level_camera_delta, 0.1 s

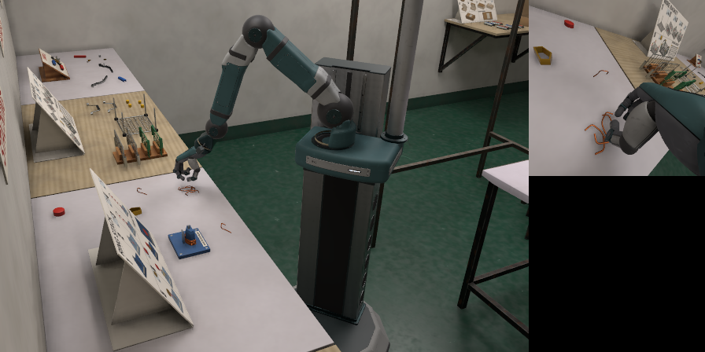R -262 883 1600, -3 98 -21, -88 8 47, 2, tips 17 34 107, 18 60 108, 7 44 74. Base. Camera 916, 1 47 88, 100 -2 0

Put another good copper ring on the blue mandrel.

R499517512498505495499t500499500i501500500m500500500
